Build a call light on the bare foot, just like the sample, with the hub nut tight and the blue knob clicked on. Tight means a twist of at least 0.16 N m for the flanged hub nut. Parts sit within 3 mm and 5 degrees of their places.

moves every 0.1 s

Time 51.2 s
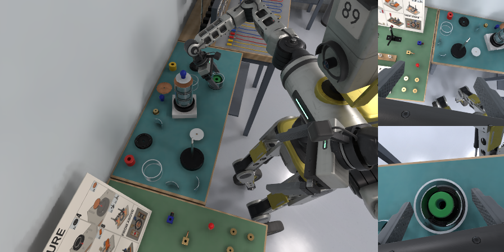C557 R533709451559581495491500400093e561635480 L544612300444580520534500594110e604602233

R500506500500487489500
R500507500500488490500
R500510501500491493500
R500511501500495496503
R500507500
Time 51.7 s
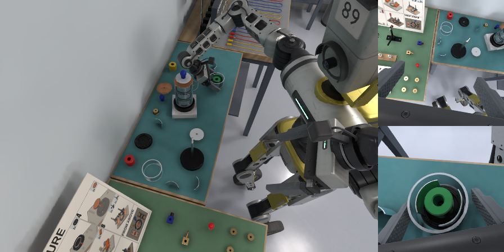C557 R533713452570571506509500400093e550638475 L544612300444580520534500594110e604602233

R500502500500499500496
hold
hold
R500500500500501500472
hold
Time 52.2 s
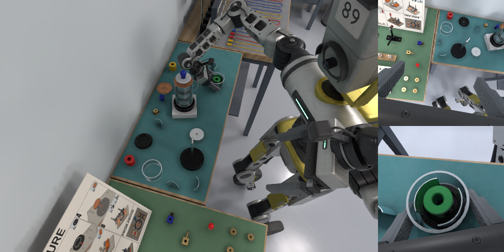C557 R533714452571570507510500401075e550638475 L544612300444580520534500594110e604602233

hold
hold
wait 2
R500493500
R500485499
R499476497500502500500
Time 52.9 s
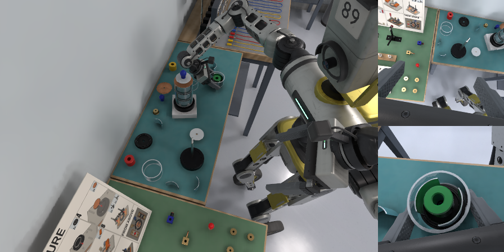C557 R533711451570571507510499400075e551637476 L544612300444581520534500594110e604602233

R498470495500505500500
R497468493500510500500
R496469490500514500500
R496471489500516499500
R496474488500517499500
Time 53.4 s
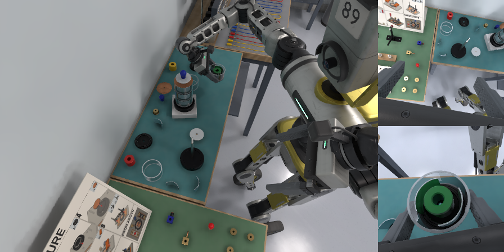C557 R532696448570571495493500400075e556635478 L544612300444580520534500594110e604602233

R495477489500519500500
R495479489500519500500
R494481488500518499500
R493481488500518499500
R493481488500518500500
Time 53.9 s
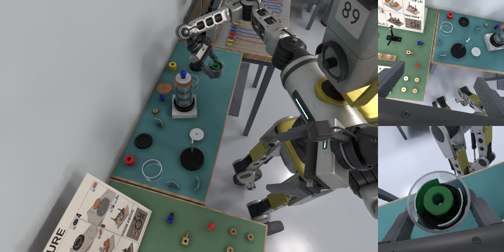C557 R529683441564571469456500410075e561634480 L544612300444581520534500594110e604602233

R493480488499518500500
R493481487499519500500
R493482487500519500500
R492482487500518500500
R491482487500518500500
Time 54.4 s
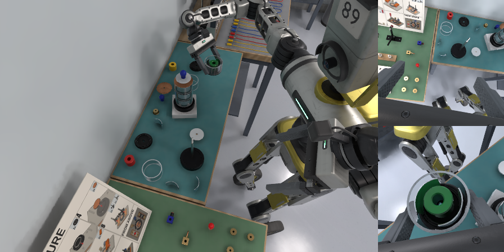C557 R525673434549571449428500430075e567633482 L544612300444580520534500594110e604602233

R491483487500518500500
R491483487499518500500
R491483486499518500500e511504501
R490483486500519500500e510504500
R490484486500519500500e509503500
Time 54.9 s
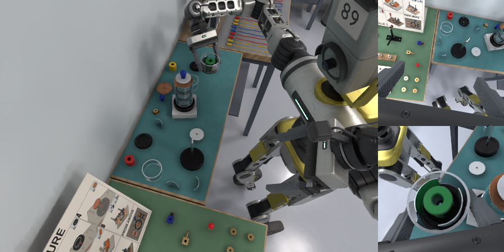C557 R520665427531571436410500456075e572635483 L544612300444581520534500594110e603603233

R490484486500518500500e509503501
R490485486500518500500
R489485485499518500500
R489486485499518500500
R489487485500518501500
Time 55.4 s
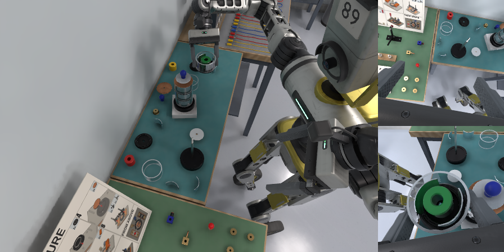C557 R514656418505570429400500493075e576635483 L544612300444581520534500594110e604602233

R489487485500519501500
R489488484500519500500
R489490483500518500500
R488492482500518500500
R488494483500518500500
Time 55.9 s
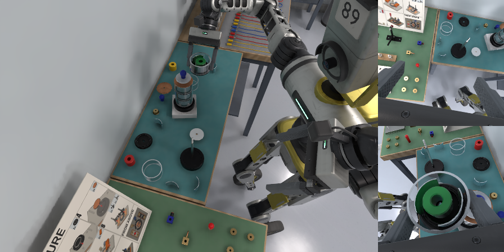C557 R508650409480571432404499527075e576635483 L544612300444581520534500594110e604602233

R488495483500518500500
R488497483499519500500
R487499483499519500500
R487501483500518500500
R488502483500518500500
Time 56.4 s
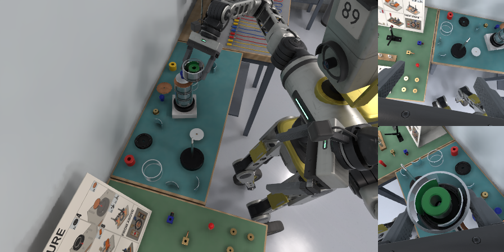C557 R502649400460571442417499556075e569633482 L544612300444580520534500594110e604602233

R489504484500519500500
R489506484500519500500
R488509484500518500500
R488512484499518500500
R489515483499517500500e466493485
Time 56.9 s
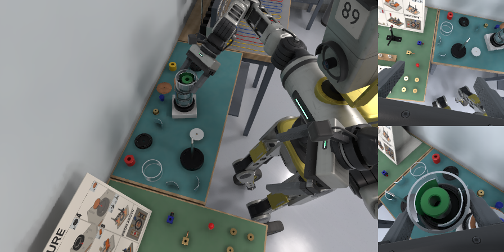C557 R495653390442571460443499582075e554630477 L544612300444581520534500594110e604602233

R489517483500515500500e464493482
R490520483500512501500e467496481
R492522484500509500500e471502482
R495518489500505500500e481503487
R497514493
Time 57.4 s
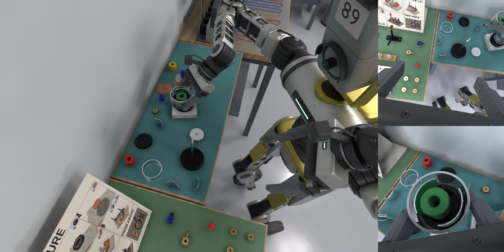C557 R490664382435571473461499592075e538629468 L544612300444581520534500594110e604602233

R499507497
R500502499
hold
hold
R502500494
R505500487
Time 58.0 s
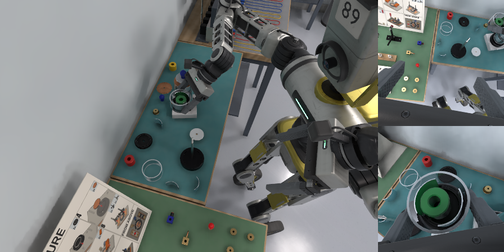C557 R490666380435571473461499592075e536630466 L544612300444580520534500594110e604602233

R507501479
R509501472
R511500466
R512500462
R512501462e471494457
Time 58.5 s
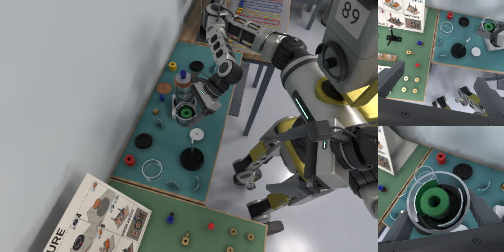C557 R496666364435571473461499592075e521629451 L544612300444581520534500594110e604602233

R512501465
R511501471
R508502477
R504504485
R503507492
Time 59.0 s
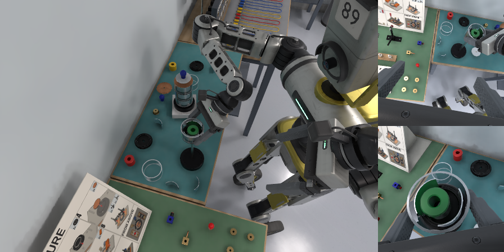C557 R500668350435571473461499592075e513628433 L544612300444581520534500594110e604602233

R501509497
R500508499
hold
R500501500
hold
R500500500
hold
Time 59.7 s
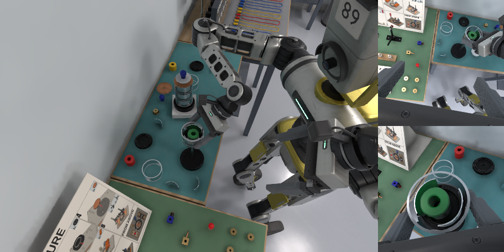C557 R501671349435571473461499592075e512630432 L544612300444580520534500594110e604602233

R500504499
R500508498
R499509498
R499507498
R500507500
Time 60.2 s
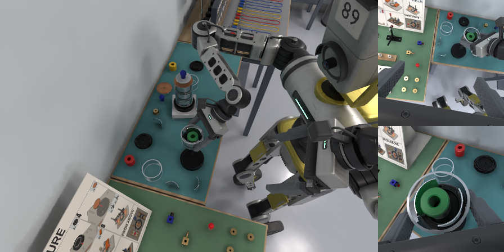C557 R500674348435571473461499592075e512632431 L544612300444581520534500594110e604602233

R501507501
R501507502
R500508502
R500509501
R500509501e500501501
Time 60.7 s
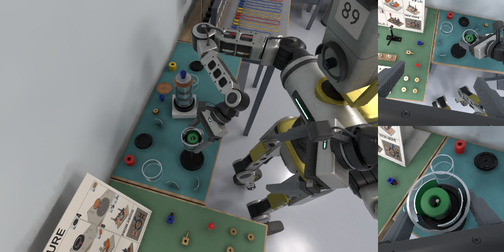C557 R500679348435570472460500592075e512635432 L544612300444580520534500594110e604602233

R500507502
hold
hold
R500511501
R500522501
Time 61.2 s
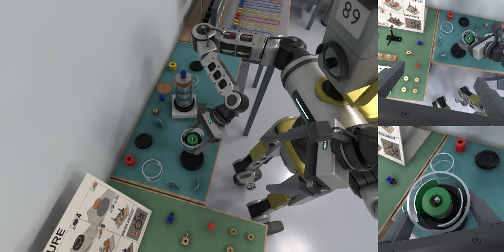C557 R500682348435570472460500592075e512636431 L544612300444580520534500594110e604602233

R500529501
R500532501
R500534501
R500534501e502517497
R500532500e501514497
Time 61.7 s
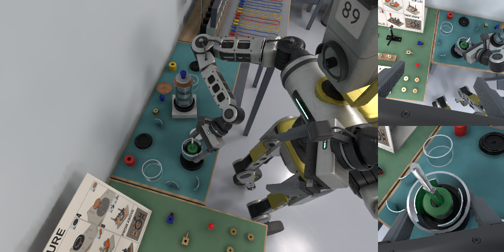C557 R500699348435570472460500592075e513646430 L544612300444581520534500594110e604602233

R500529500
R500521500
R500513500
R500506500
hold
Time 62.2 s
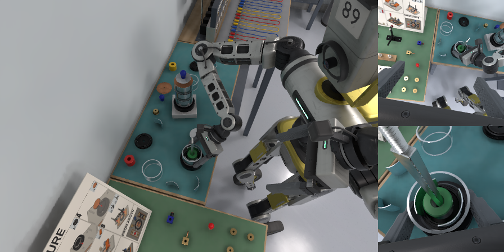C557 R500709348435570472461500592075e514651429 L544612300444580520534500594110e604602233

R500501501500500500500
hold
hold
R500501500501500500517
hold
hold
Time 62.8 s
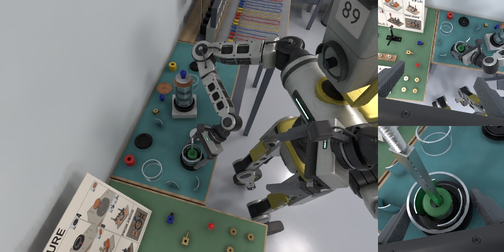C557 R501709348434570472461499592092e514651429 L544612300444580520534500594110e604602233

hold
hold
hold
R506492503
R514484506
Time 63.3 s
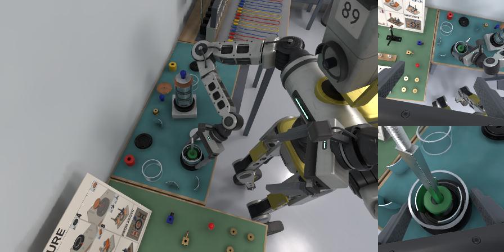C557 R501708349435571473461499592092e514651430 L544612300444581520534500594110e604602233

R519478508
R522475508500499498500e498486504
R523473503502493494500e498479504
R523474495505486490485
R521481484508480487500
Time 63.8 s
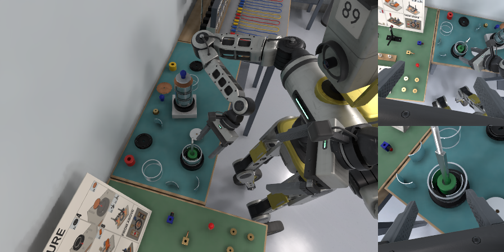C557 R514693350447578468448499585077e513642432 L544612300444580520534500594110e604602233

R516489475511477485476
R509498469512475485500
R503503467513475486478
R498506469514476488500
R495508470515476489500
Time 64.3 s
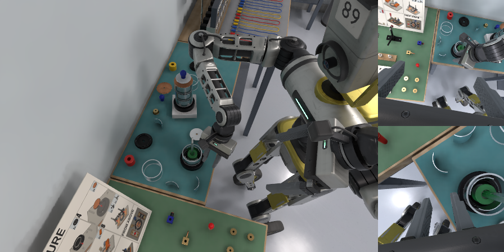C557 R517693335479594472418499557030e509633419 L544612300444581520534500594110e604602233

R491510473516475490500
R488511476517476492500
R484514479516480494500
R482517482513485496503
R486518489508492498500
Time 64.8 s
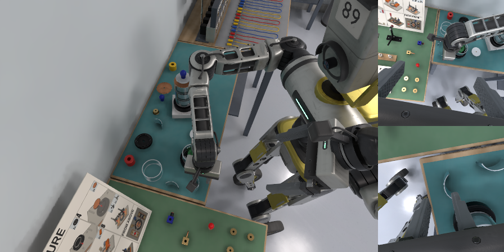C557 R511700322500600498402500521033e510635395 L544612300444581520534500594110e604602233

R493517495503497500495
R497511499
R499504500
hold
hold
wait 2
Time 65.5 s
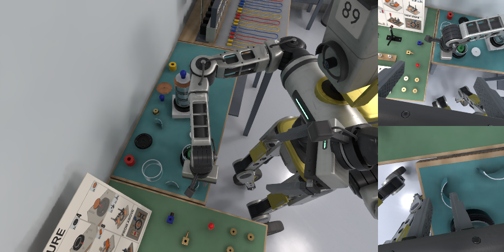C557 R509705321500600500402500518028e510637392 L544612300444580520534500594110e604602233

R498508501
R497515503
R498518502
R499516501
R499509500
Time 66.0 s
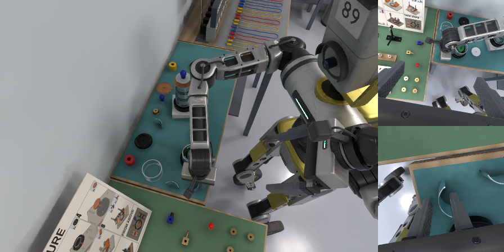C557 R508711322500600500402500518028e511641392 L544612300444581520534500594110e604602233

R500503500
hold
R501500500500500500472
hold
hold
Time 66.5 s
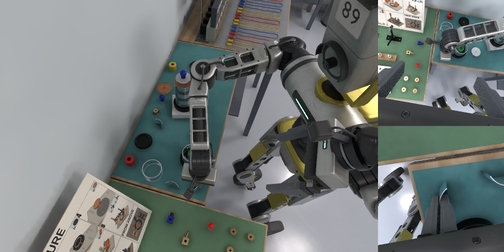C557 R508713322500600500402500518002e511641392 L544612300444580520534500594110e604602233

hold
hold
hold
R500489501
R502477502
R505466507
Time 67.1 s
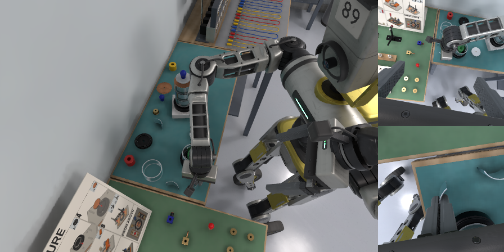C557 R508706322500600500402500518002e510638393 L544612300444580520534500594110e604602233

R509459514
R512458524
R514462533500501499500
R513468541
R512474546501503499500
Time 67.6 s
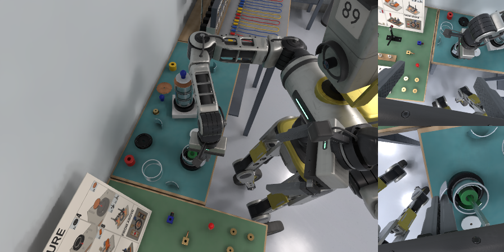C557 R515686339500600499402500520002e509627409 L544612300444580520534500594110e604602233

R511480549501511500500e506485548
R510484551501519500500e510487550
R508487552501525499500e514491552
R506490552500529499500
R504494552500531499500
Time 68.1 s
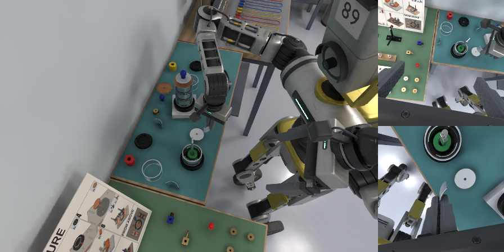C557 R519678367499600499418500558002e515621436 L544612300444580520534500594110e604602233

R503497553501532499500
R502499553501532499500
R501501552501531500500
R500503552501531500500
R499504553501530499500
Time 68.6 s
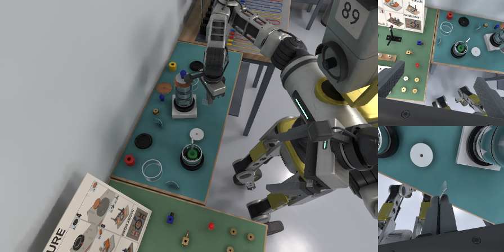C557 R519678395500600500464500593002e533625463 L544612300444580520534500594110e604602233

R499506553500526499500
R499508554500521500500
R498509553501512500500
R496509551501504500500
R495511550
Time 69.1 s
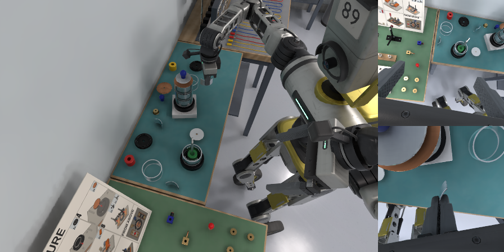C557 R517683424501600500489501599002e560632480 L544612300444580520534500594110e604602233

R495512551
R495513551
R494514550e529507503
R493517549501499500500e524507502
R493519549e517504501
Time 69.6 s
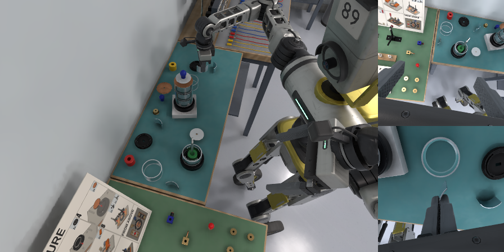C557 R514691451501600500488500599002e577636483 L544612300444580520534500594110e604602233

R492521548e511503500
R492524547
R491526543500499501500
R492527537
R495525523
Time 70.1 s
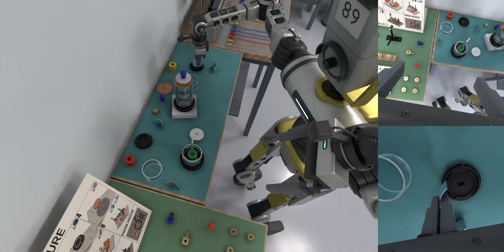C557 R509704474501600500488500599002e580636483 L544612300444580520534500594110e604602233

R498521509
R500512502
hold
hold
R500500499
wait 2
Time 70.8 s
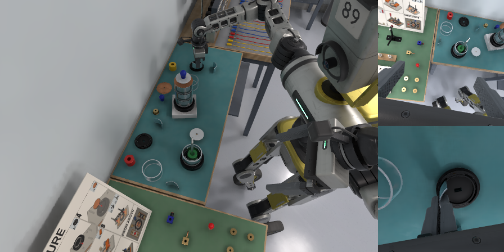C557 R509709475500600500487500599002e579636483 L544612300444580520534500594110e604602233

R498502500
R497504500500501500500
R498505501
R499505501
R499503500
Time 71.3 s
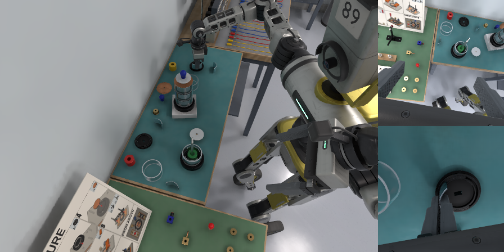C557 R508711476500600500488500599002e577636483 L544612300444580520534500594110e604602233

hold
hold
R500500500500500500515
R500500500500500500514
hold
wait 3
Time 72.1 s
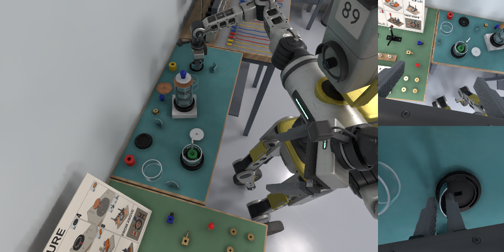C557 R508711475500600500488500599016e577636483 L544612300444580520534500594110e604602233

R499491500
R500482500
R505474502500501500500
R512472503500502500525e518505500
R520478504500503500500
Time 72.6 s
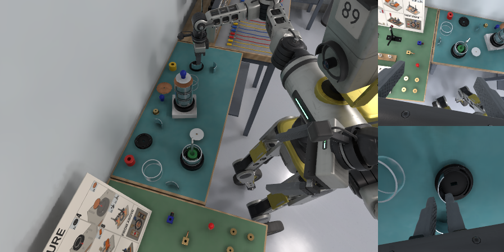C557 R511701476500600500490500599024e582636483 L544612300444581520534500594110e604602233

R524486503500504500540
R526493503500504499527
R525497502500504500506
R527505500500505500500
R528513498500505500500e527505494
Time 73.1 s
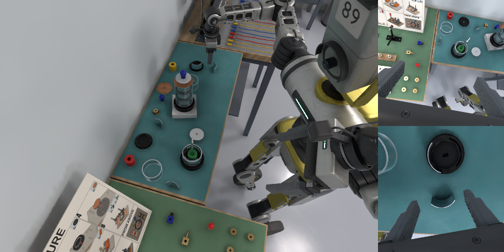C557 R523697478499600500497500600070e597638482 L544612300444581520534500594110e604602233

R519518498
R507517499
R501511500
R500504500
hold
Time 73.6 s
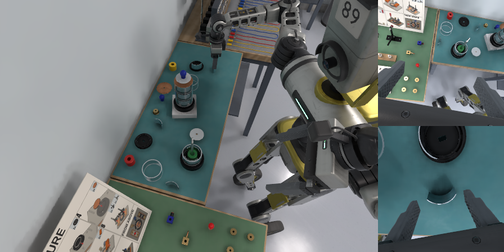C557 R529704477500600500500500600070e601639481 L544612300444580520534500594110e604602233

hold
R500508501
R500517502500499500500
R499519502
R499516501e495502501
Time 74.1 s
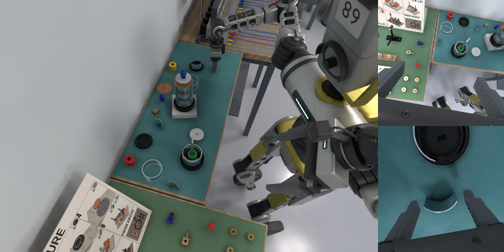C557 R529711478500600500499500600070e599638481 L544612300444580520534500594110e604602233

R500509500e498504500
R500503500
hold
R500500500500500500469
hold
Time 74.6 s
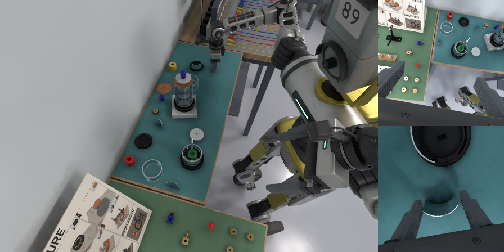C557 R529712478500600500499500600059e599639481 L544612300444580520534500594110e604602233

hold
hold
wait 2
R500490500500498500500
R498480501500494500500
R495479502500485500500
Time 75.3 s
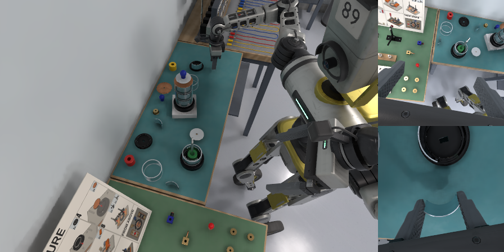C557 R529707478500600500492500600050e600639481 L544612300444580520534500594110e604602233

R492483503500476499500
R489487504500471499500e491501502
R487490505500469500500
R486492506500469500500
R485494507500470500500
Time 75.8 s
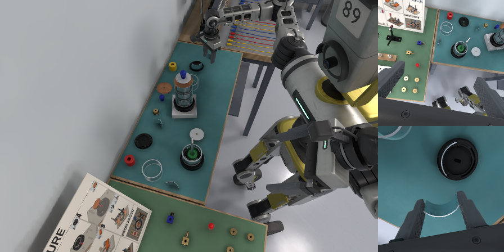C557 R522701480500600500441500581050e594638482 L544612300444580520534500594110e604602232

R485495507500470500500
R485497506500469500500e485500502
R484499507500469501500e486503501
R484500508500469500500
R484502508500469500500
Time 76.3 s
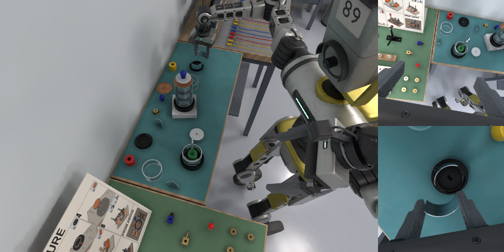C557 R514700484500600500408500540050e586637483 L544612300444580520534500594110e604602232

R485506507500469500500
R486509506500471501500
R488513505501474500500
R492517503501483500500
R496519501500492500500
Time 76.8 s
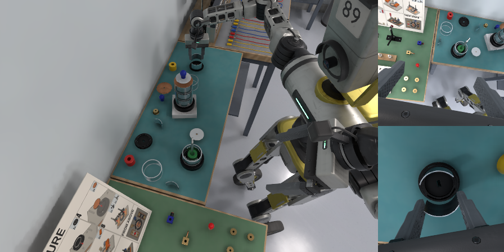C557 R507707487500600500400500492050e578635483 L544612300444580520534500594110e604602232

R499512500
R500504500
hold
hold
R501502500500499500500
R501504499500498500500
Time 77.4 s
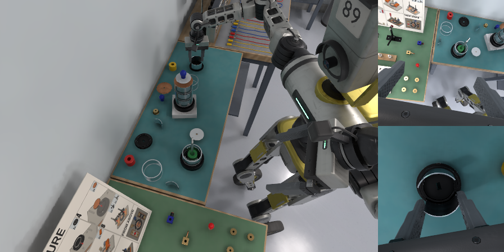C557 R508710487500600500401500490050e577635483 L544612300444580520534500594110e604602232

R501506499
R500506500
hold
hold
R500501500500500500515
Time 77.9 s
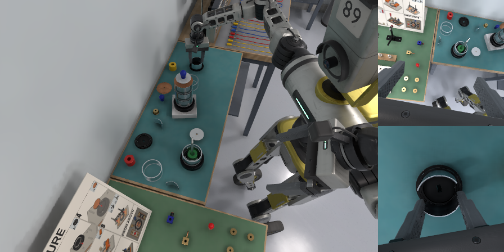C557 R508711487500600500401500489050e576635483 L544612300444580520534500594110e604602232

R500501500500500500514
hold
hold
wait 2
R500491500e503504500
R499481500
